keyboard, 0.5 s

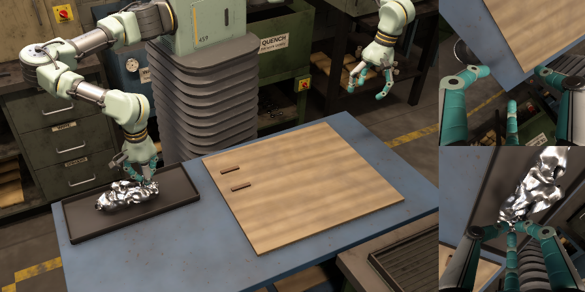R -242 846 877, 0 100 0, -41 0 91, 12, tips 0 -14 146, 12 7 147, -12 7 147. L 420 739 1138, -24 97 -10, -89 -26 -37, 84, tips 0 50 147, 43 -25 147, -43 -25 147. Camera 921, -2 64 77, 100 4 0

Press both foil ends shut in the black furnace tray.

R> a23 r15 s12 i2 l4
